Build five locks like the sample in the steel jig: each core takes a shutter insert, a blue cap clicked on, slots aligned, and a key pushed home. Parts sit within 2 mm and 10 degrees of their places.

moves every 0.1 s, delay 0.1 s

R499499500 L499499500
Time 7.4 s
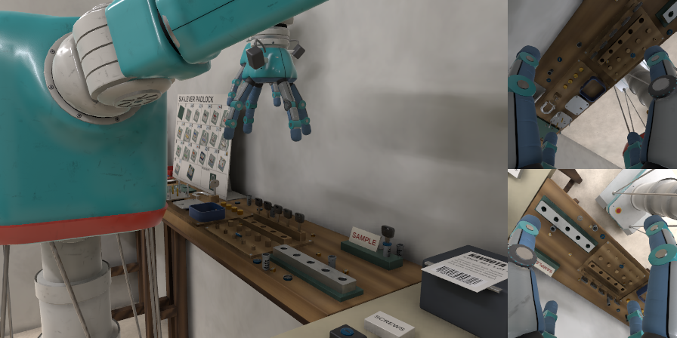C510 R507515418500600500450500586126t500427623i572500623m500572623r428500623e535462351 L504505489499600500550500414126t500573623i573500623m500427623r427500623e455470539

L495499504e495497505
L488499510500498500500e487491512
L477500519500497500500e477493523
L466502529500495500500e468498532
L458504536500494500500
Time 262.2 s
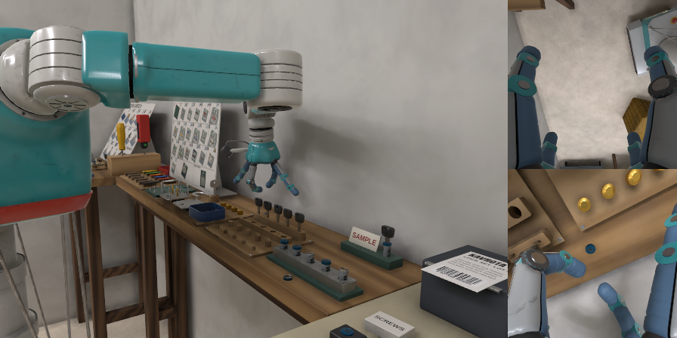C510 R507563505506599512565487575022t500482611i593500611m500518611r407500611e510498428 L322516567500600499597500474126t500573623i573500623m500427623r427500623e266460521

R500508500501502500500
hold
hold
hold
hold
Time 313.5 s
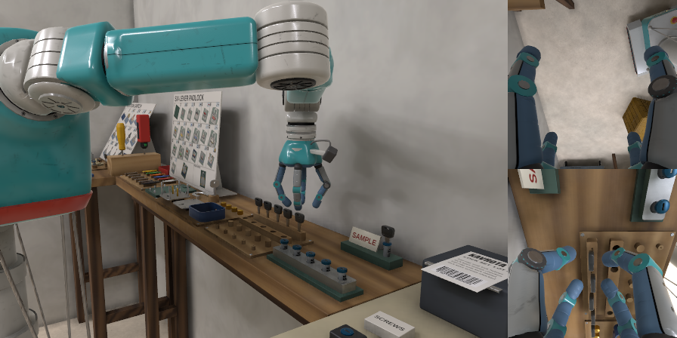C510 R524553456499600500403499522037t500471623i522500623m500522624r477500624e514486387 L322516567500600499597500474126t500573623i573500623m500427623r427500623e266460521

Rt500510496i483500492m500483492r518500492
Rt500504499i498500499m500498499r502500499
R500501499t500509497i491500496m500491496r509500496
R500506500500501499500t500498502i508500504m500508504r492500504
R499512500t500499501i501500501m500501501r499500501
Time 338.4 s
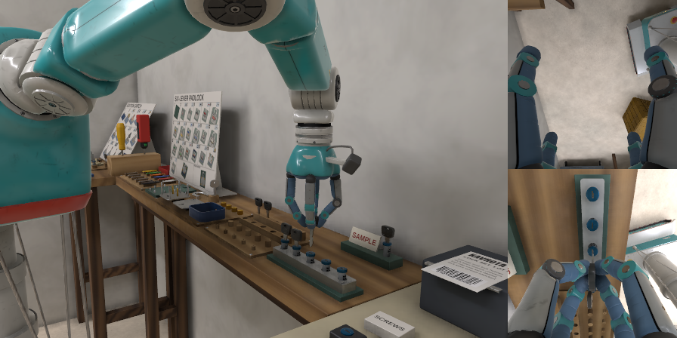C510 R525551417500600501403500523007t500489622i510500622m500510623r490500623e498471356 L322516567500600499597500474126t500573623i573500623m500427623r427500623e266460521

Ri486500492m499484490
R500498499500499500500t500509494m499484490
R499500500500497500500m499484490
R499502500501495499500m499484490
R499504500501496499500m499484491
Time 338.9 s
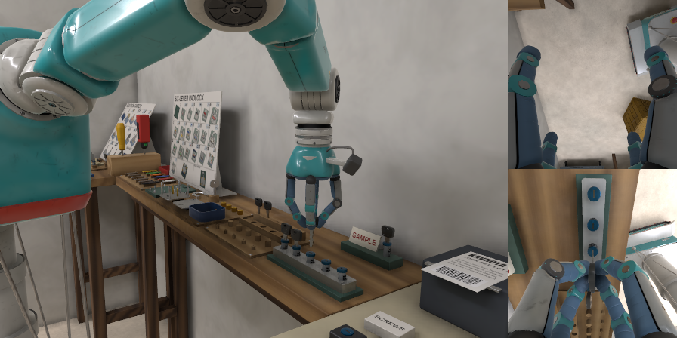C510 R525552417500600501402500519007t500489622i510500622m500510623r490500623e498471356 L322516567500600499597500474126t500573623i573500623m500427623r427500623e266460521

R500504499500498500500t500509495m499484491
R500504500m498484491
R500503500m498484490
R500503500m498484490
R500504500m498484490
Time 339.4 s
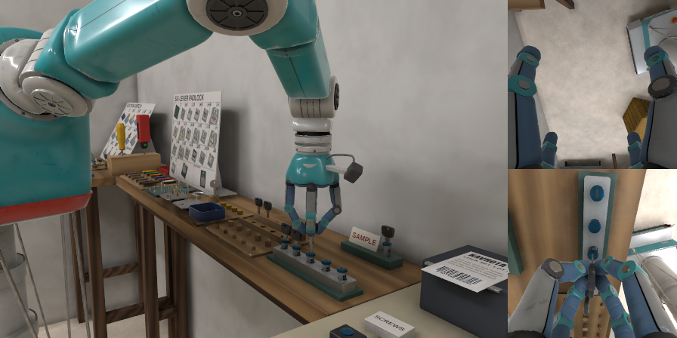C510 R525555417500600501401500517007t500489622i510500622m500510623r490500623e498472356 L322516567500600499597500474126t500573623i573500623m500427623r427500623e266460521

R500504500m498484491
R499504500500501500500m498484491
R499504500m498484491
R500504499m498484490
R500505499m498484490
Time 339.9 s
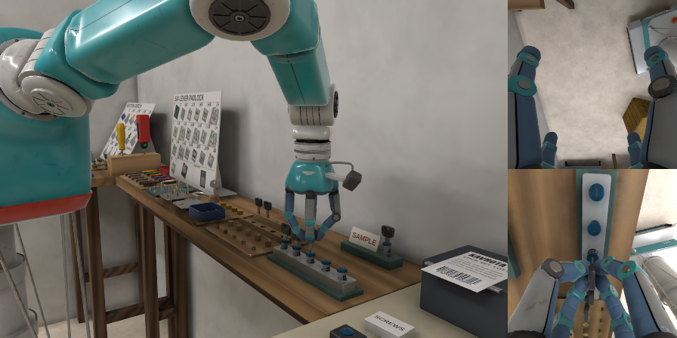C510 R525558417500600501402500518007t500489622i510500622m500510623r490500623e499473357 L322516567500600499597500474126t500573623i573500623m500427623r427500623e266460521

R500505499m498484490
R500504500m498484491
R500504500m498484491
Rm498484491
Rm498484490
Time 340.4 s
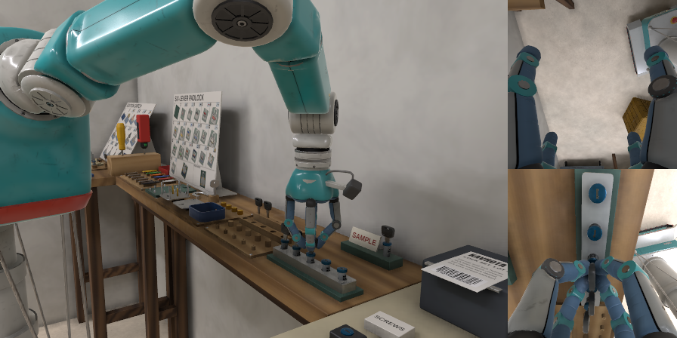C510 R525560417500600501402500518007t500489622i510500622m500510623r490500623e500474358 L322516567500600499597500474126t500573623i573500623m500427623r427500623e266460521

Rm498484490
Rm498484490
Rm498484491r517500490
Rm498484491
R499499500m498484491
R499498500m498484491
Rt500508496i488500493m498486492r515500491
Rt500503499i495500498m499494497r506500497
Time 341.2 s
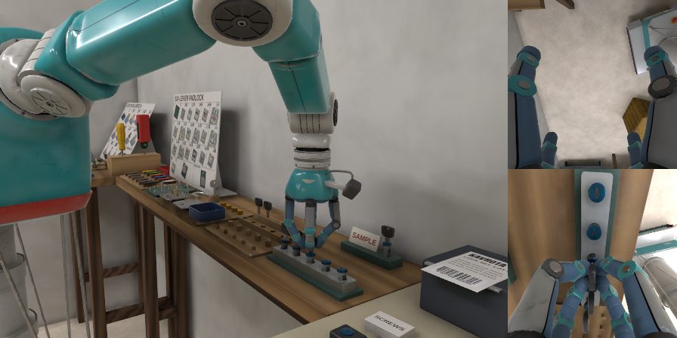C510 R525560417500600501402500518007t500489622i510500622m500510623r490500623e500474358 L322516567500600499597500474126t500573623i573500623m500427623r427500623e266460521

Rt500499500i501500500m500501500r499500500
R500499499t500498500i502500500m500502500r498500500
Rt500497500i503500500m500503500r497500500
Rt500497500i503500500m500503500r497500500
hold
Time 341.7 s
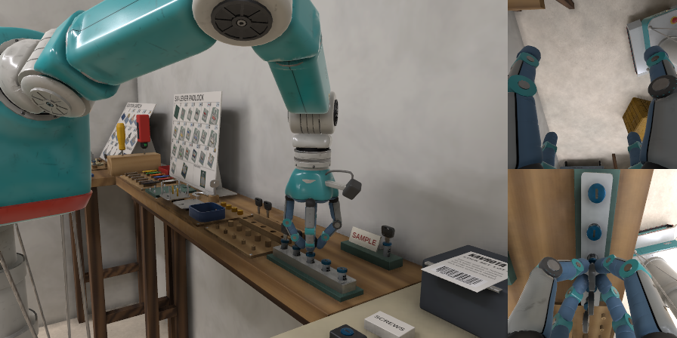C510 R525560417500600501402500518014t500486622i513500623m500513623r486500623e500474358 L322516567500600499597500474126t500573623i573500623m500427623r427500623e266460521

hold
R500498500i502500500m500503500r497500500
Rt500499500i502500500
Rt500499501i502500500
hold
Rt500499501
Ri501500500
Rt500499500
hold
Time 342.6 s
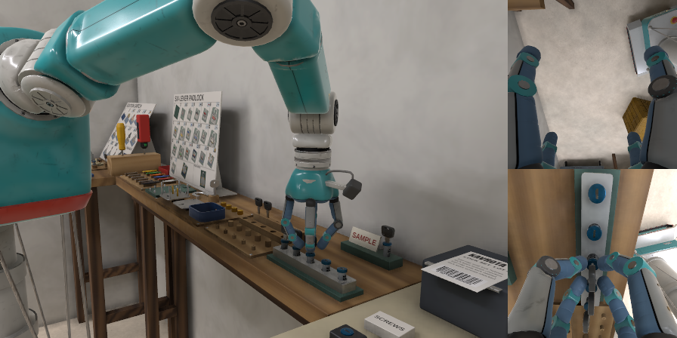C510 R525560417500600501402500518021t500483623i517500623m500517623r483500623e500474358 L322516567500600499597500474126t500573623i573500623m500427623r427500623e266460521

hold
R500495500
R500491500
R499483500
R498477502
R491475516
R482479531
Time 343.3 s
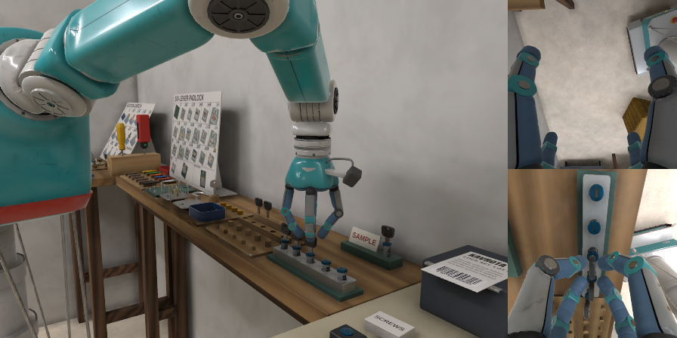C510 R524553418500600501402500518021t500483623i517500623m500517623r483500623e499472357 L322516567500600499597500474126t500573623i573500623m500427623r427500623e266460521

R479489538
R481502535
R488518521e513511518
R495528507e508509511
R499523501e505509506
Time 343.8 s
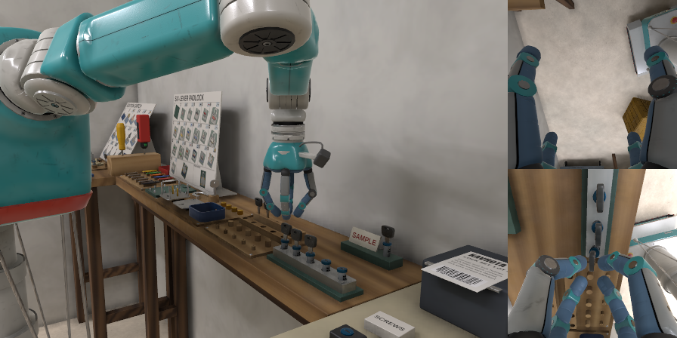C510 R516555433500600501402500518021t500483623i517500623m500517623r483500623e506478366 L322516567500600499597500474126t500573623i573500623m500427623r427500623e266461521

R500513499
R500504499
hold
hold
hold
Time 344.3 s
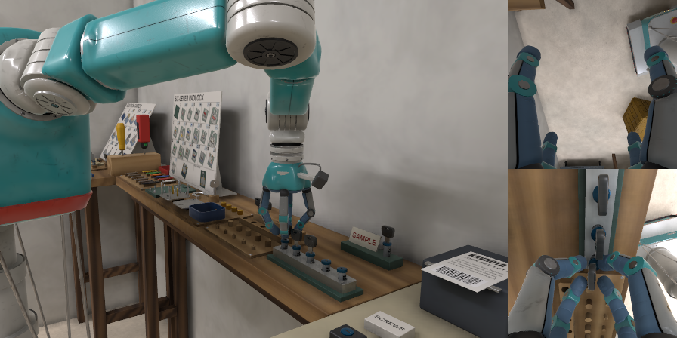C510 R516560433500600501402500518021t500483623i517500623m500517623r483500623e507480367 L322516567500600499597500474126t500573623i573500623m500427623r427500623e266460521

R498498499
R496498498
R495498497
R496499497
R498499498
hold
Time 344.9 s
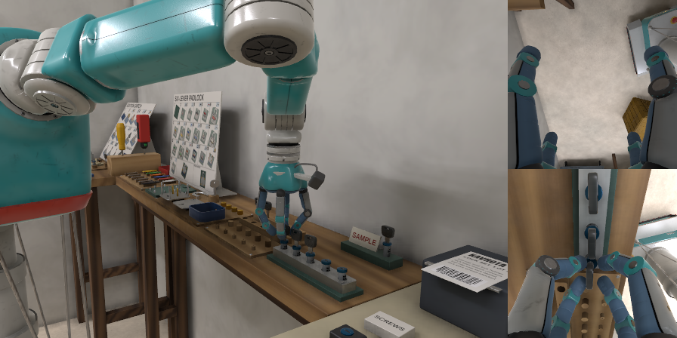C510 R514560432500600501402500518021t500483623i517500623m500517623r483500623e506479366 L322516567500600499597500474126t500573623i573500623m500427623r427500623e266460521

R502498501
R503498502
R503498502
hold
hold
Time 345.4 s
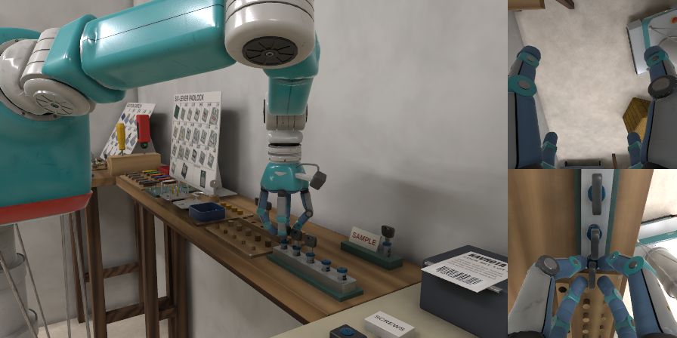C510 R515560433500600501402500518021t500483623i517500623m500517623r483500623e506480367 L322516567500600499597500474126t500573623i573500623m500427623r427500623e266460521

hold
R500499497505500503500
R500499495508500505500t500504500i497500500m500495500r505500500
R501498495506501503500t500505500i496500500r506500500
Rt500505500m500494500
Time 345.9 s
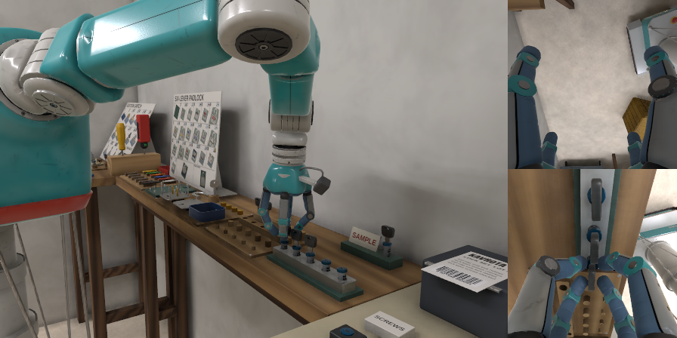C510 R515560432496600509402494518015t500485623i515500623m500514624r485500624e504478363 L322516567500600499597500474126t500573623i573500623m500427623r427500623e266460521

Rt500505500i496500500m500494499r506500499
Rt500505500i495500500m500499499r502500499
Rt500501500i499500500m500498499r502500499
Rt500503497i495500497m500493496r507500496
R499498502496500498500t500507496i490500494m500487494r512500494
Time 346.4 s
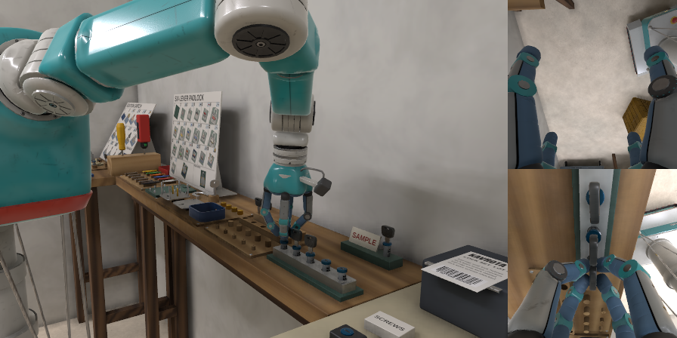C510 R515560432496600509402494518010t500488624i513500623m500512623r488500623e504478363 L322516567500600499597500474126t500573623i573500623m500427623r427500623e266460521

R498498503493500496500t500508495i488500493m500486493r513500493
R497498504492500494500i490500495r512500494
R497498504492500495500m500488494
R498498503495500497500
hold
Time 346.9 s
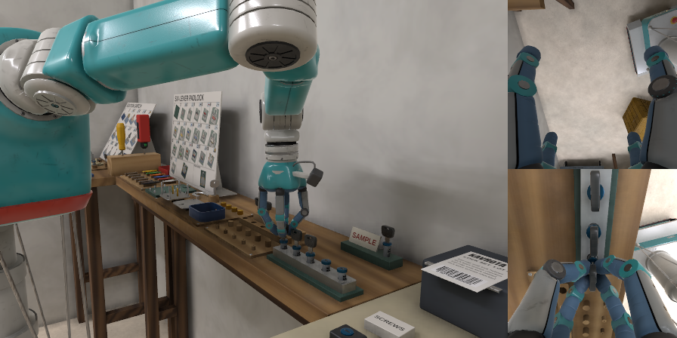C510 R514560433503600496402504519008t500490622i512500622m500511623r489500623e507481369 L322516567500600499597500474126t500573623i573500623m500427623r427500623e266460521

hold
hold
Rt500503498i495500497m500494497r506500497
Rt500501500i499500500m500499500r501500500
Rt500499500i502500500m500502500r498500500
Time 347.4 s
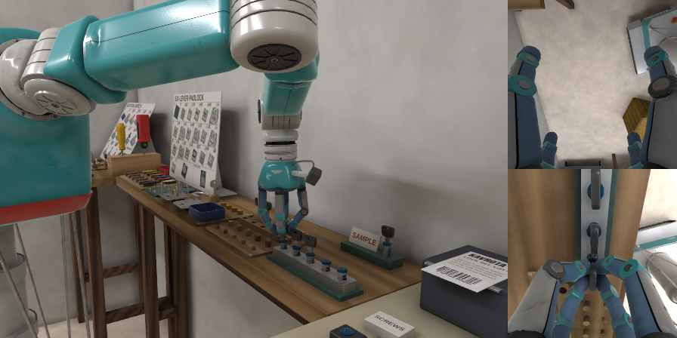C510 R514560433503600496402504518009t500489623i512500622m500511623r489500623e508481369 L322516567500600499597500474126t500573623i573500623m500427623r427500623e266460521

Rt500497500i503500500m500503500r497500500
Rt500496499i504500499m500504499r496500499
Ri503500500
Rt500498500m500502500
Rt500498501m500502501r498500501
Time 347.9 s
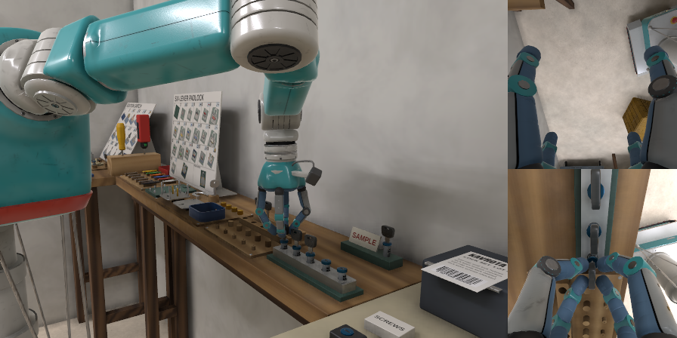C510 R514560433503600496402504518017t500485622i516500622m500516623r485500622e508481369 L322516567500600499597500474126t500573623i573500623m500427623r427500623e266460521

hold
Rm500501500
Rt500499500i501500501
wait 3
R500495499t500497500i502500500m500503500r497500500
R500491499
R500481500i502500500
R499474503
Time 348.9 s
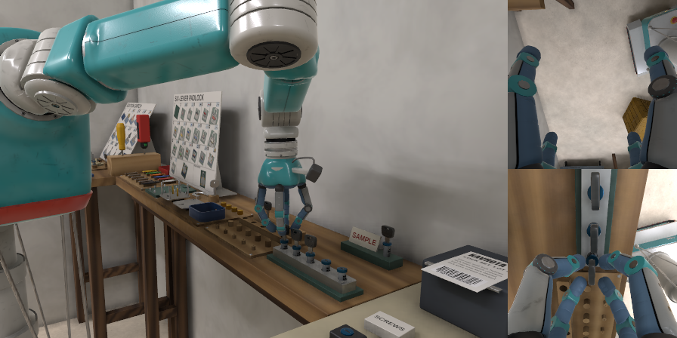C510 R514557433503600496402504518025t500480623i519500623m500519623r481500623e507479368 L322516567500600499597500474126t500573623i573500623m500427623r427500623e266460521

R497478520
R495488538501501501500
R495496550
R494500553501502501500
R493502554501502501500e512514551
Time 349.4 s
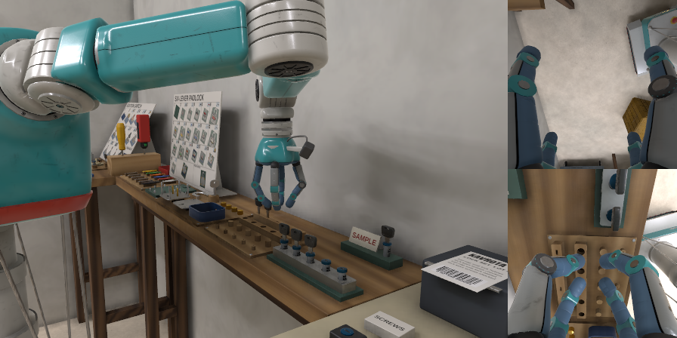C510 R512551453502600498402502520026t500480623i519500623m500520623r480500624e513485384 L322516567500600499597500474126t500573623i573500623m500427623r427500623e266460521

R493502553502501501500
R493502552502501501500
R494501548
R496500535501501500500
R497500520501501500500
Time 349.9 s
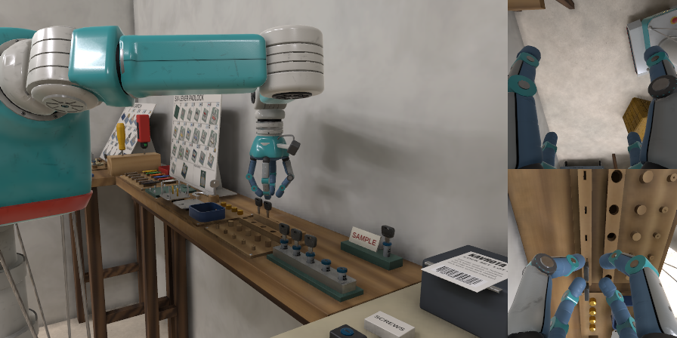C510 R509553479500600499402500522026t500480623i519500623m500520623r480500624e515491408 L322516567500600499597500474126t500573623i573500623m500427623r427500623e266460521

R498499508
hold
hold
R500498499
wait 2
R499504499
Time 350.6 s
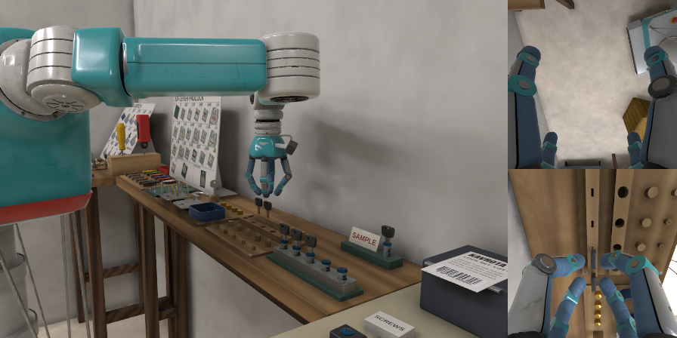C510 R509553481500600500403500522026t500480623i519500623m500520623r480500624e514491410 L322516567500600499597500474126t500573623i573500623m500427623r427500623e266460521

R499510498
R499515498
R500516498
R500513498
R500507499
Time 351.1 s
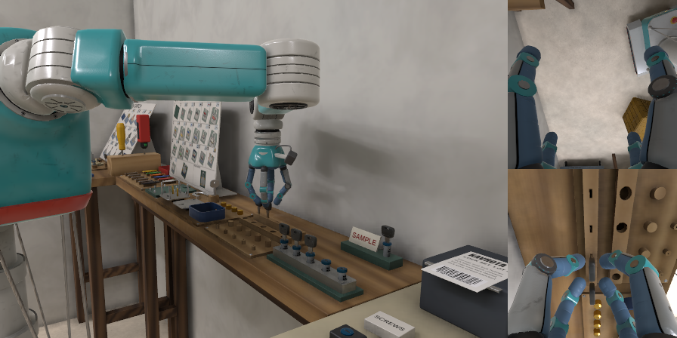C510 R509560480500600500403500523026t500480623i519500623m500520623r480500624e514495410 L322516567500600499597500474126t500573623i573500623m500427623r427500623e266460521

hold
hold
Rt500504500i495500500m500496500r505500500
Rm500495500r506500500
Rt500504500i494500500
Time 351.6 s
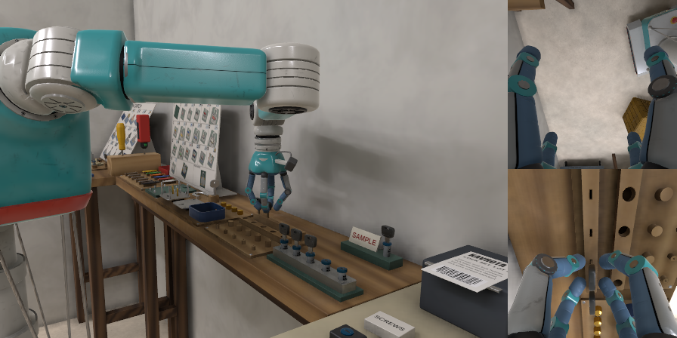C510 R509561480500600500403500523021t500483623i517500624m500517623r483500624e514495410 L322516567500600499597500474126t500573623i573500623m500427623r427500623e266460521

Rt500504500i494500499m500495500r506500499
Rt500504500i494500499m500495500r506500499
Rt500504500i494500500m500495500r506500500
Rt500505500i499500500m500494500r501500500
Rt500503498i495500497m500495497r505500497
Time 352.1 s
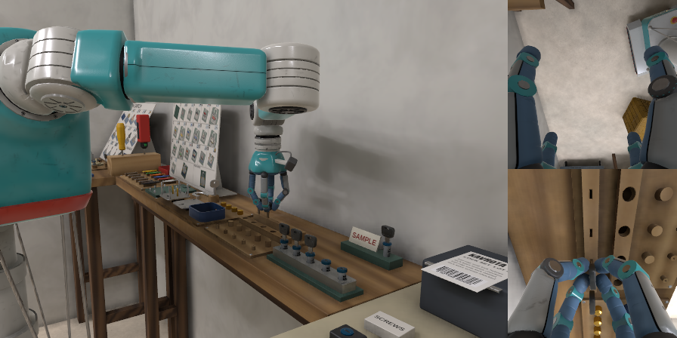C510 R509561480500600500403500523012t500487624i512500624m500513624r488500624e514495410 L322516567500600499597500474126t500573623i573500623m500427623r427500623e266460521

Rt500506496i489500493m500489493r512500493
Rt500510493i483500489m500484489r518500489
Ri484500491
Rt500509495m500486492r516500491
Ri486500492
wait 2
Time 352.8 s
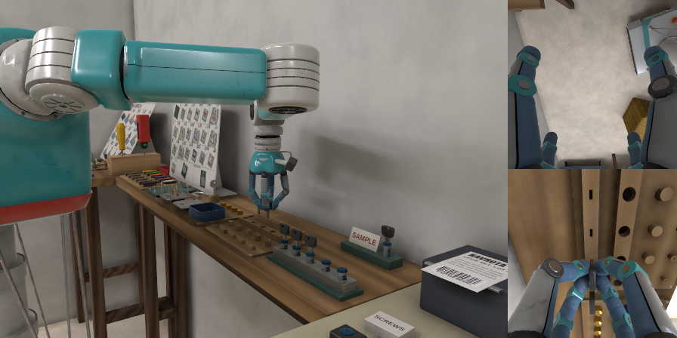C510 R509561480500600500403500523008t500489622i510500622m500511622r490500623e514495410 L322516567500600499597500474126t500573623i573500623m500427623r427500623e266460521

hold
R499495499
R499490499
R500478499
R501469496
R506469478
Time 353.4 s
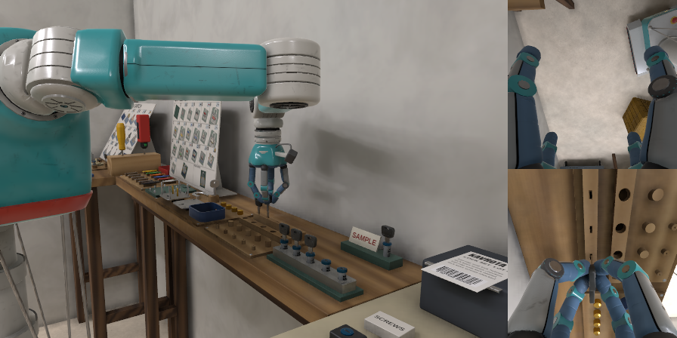C510 R509554479500600500403500522008t500489622i510500622m500511622r490500623e515492408 L322516567500600499597500474126t500573623i573500623m500427623r427500623e266460521

R513476459
R516482447
R516485445e493479447
R516486445
R516486446
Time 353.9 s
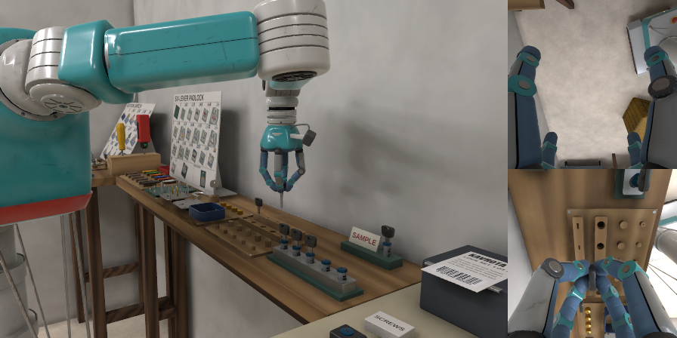C510 R517544454500600500403500522008t500489622i510500622m500510622r490500623e512481382 L322516567500600499597500474126t500573623i573500623m500427623r427500623e266460521

R516487446
R517487445
R517486445
R516487445
R516491445
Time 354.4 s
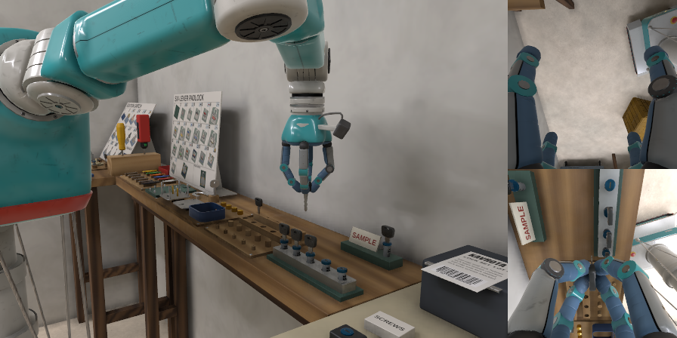C510 R525538425500600501403500522008t500489622i510500622m500510622r490500623e500471359 L322516567500600499597500474126t500573623i573500623m500427623r427500623e266460521

R515498448
R511517464499500500500
R505534481
R502532493
R500519498
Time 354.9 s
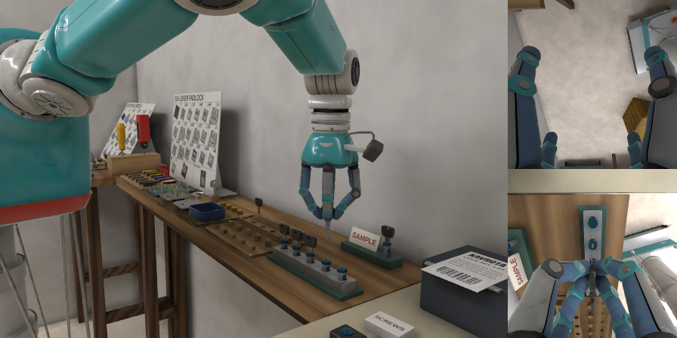C510 R530548409500600500403500523008t500489622i510500622m500510622r490500623e494468353 L322516567500600499597500474126t500573623i573500623m500427623r427500623e266460521

R499507500
R499501500
hold
hold
R500499500500502501500
R500501501500505502500
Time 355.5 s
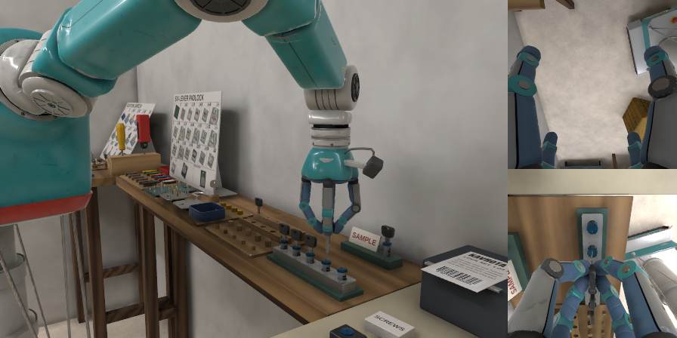C510 R530551409500600500403500523008t500489622i510500622m500510622r490500623e495469353 L322516567500600499597500474126t500573623i573500623m500427623r427500623e266460521

R500504502499507502500
R499504501
R499504500
R499504500
R500504500
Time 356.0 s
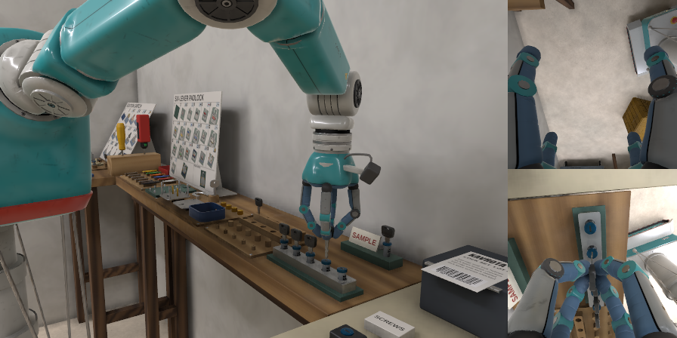C510 R530553409498600499404498529008t500489622i510500622m500510622r490500623e497471355 L322516567500600499597500474126t500573623i573500623m500427623r427500623e266460521

R500504500t500508496i485499491r516499490
R500504499500499500500
R499504499500498500500
R499504500500497500500
R500504501500497500500
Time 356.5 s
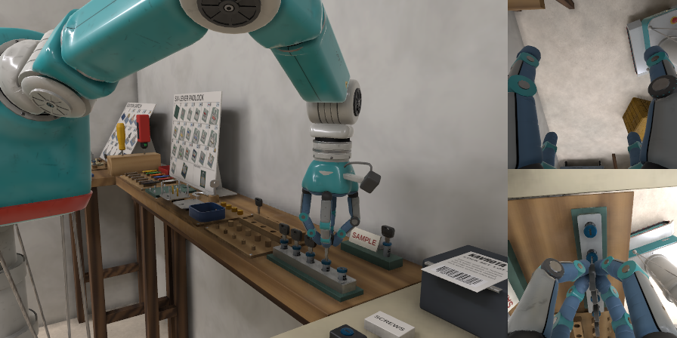C510 R530556409498600499404498528008t500489622i510500622m500510622r490500622e497472355 L322516567500600499597500474126t500573623i573500623m500427623r427500623e266460521

R500504500500498500500
R500504500
R500504500
R500504499
R499504499
